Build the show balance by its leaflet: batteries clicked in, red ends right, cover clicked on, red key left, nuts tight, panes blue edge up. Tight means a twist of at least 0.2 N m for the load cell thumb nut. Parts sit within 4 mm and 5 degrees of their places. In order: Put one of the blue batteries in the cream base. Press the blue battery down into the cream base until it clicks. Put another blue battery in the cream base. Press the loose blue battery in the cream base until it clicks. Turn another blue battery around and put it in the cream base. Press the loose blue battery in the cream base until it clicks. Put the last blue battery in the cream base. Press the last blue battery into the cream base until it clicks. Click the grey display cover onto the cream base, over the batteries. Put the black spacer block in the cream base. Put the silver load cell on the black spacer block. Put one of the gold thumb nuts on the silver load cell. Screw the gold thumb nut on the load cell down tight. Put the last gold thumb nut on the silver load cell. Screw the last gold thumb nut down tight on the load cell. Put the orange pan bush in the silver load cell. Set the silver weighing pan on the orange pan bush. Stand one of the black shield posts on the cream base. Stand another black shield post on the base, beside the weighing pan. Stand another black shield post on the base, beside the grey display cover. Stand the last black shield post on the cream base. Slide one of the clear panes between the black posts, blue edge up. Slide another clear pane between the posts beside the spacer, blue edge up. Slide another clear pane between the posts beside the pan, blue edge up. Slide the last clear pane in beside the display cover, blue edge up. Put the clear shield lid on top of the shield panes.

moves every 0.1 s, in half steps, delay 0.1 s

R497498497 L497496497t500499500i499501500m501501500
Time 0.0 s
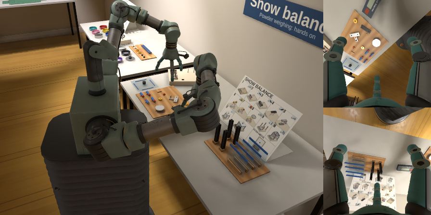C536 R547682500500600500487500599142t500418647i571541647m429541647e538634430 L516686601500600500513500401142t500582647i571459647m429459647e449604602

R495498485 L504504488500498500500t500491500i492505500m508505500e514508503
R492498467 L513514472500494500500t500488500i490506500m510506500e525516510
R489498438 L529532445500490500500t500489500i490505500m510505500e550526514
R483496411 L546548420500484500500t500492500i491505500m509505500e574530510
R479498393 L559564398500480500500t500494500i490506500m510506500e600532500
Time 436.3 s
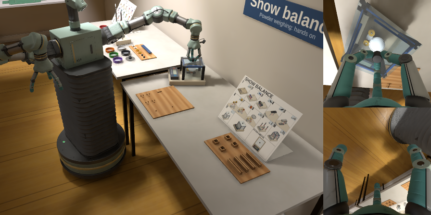C536 R356689563500600500576500565142t500418647i571541647m429541647e289652559 L559717711500600499590500456019t500518646i516491646m485492646e494646735

Lt500503500i502499500m498499500
Lt500504499i503498499m497498499
Lt500507500i507496500m492496500
Lm493496500
hold
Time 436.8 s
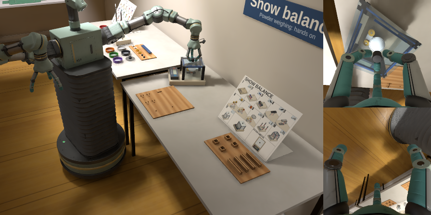C536 R356689563500600500576500565142t500418647i571541647m429541647e289652559 L559717711500600499590500456035t500526646i522487646m478488646e494645735

Lt500502500
Lm499499500
L498486501m499499500
L498468501
L491448499
L478438493
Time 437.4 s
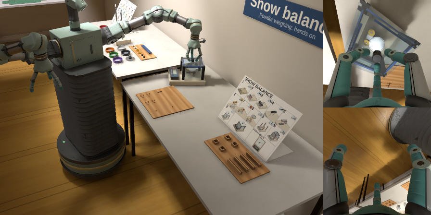C536 R356689563500600500576500565142t500418647i571541647m429541647e289652559 L560715711500600499590500456040t500528646i524486647m476486646e493644734

L452442483
L418454468e465460544
L390468454e458464560
L373476448e457468558
L368478445e460472548
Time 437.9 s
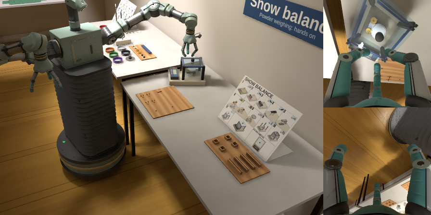C536 R356689563500600500576500565142t500418647i571541647m429541647e289652559 L546705705500600499590499456040t500528646i524486647m476486646e485635744

L370482447e466474536
L388484455501500502500e475480524
L416488466
L446492479
hold
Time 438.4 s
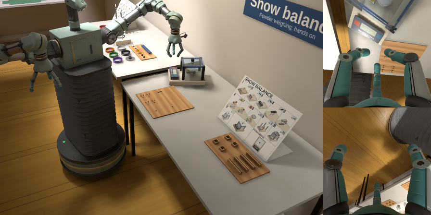C536 R356689563500600500576500565142t500418647i571541647m429541647e289652559 L522702695501600500590499456040t500528646i524486647m476486646e479631751

L489496498
hold
hold
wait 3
L501500502
hold
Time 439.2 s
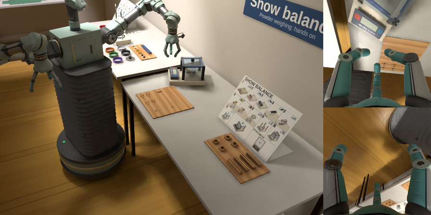C536 R356689563500600500576500565142t500418647i571541647m429541647e289652559 L520702694500600500590500456040t500528646i524486647m476486646e479631751

hold
hold
hold
hold
hold
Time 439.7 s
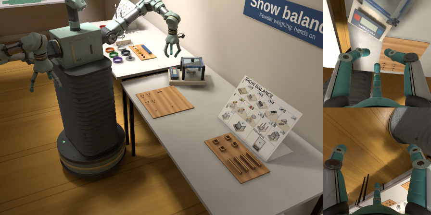C536 R356689563500600500576500565142t500418647i571541647m429541647e289652559 L521702694500600500590500456040t500528646i524486647m476486646e479631751

hold
hold
hold
hold
hold
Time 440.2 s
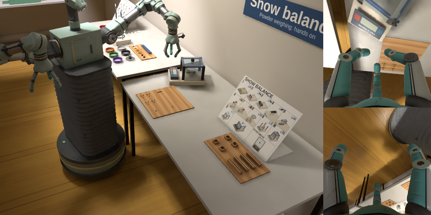C536 R356689563500600500576500565142t500418647i571541647m429541647e289652559 L521702694500600500590500456040t500528646i524486647m476486646e479631751

done
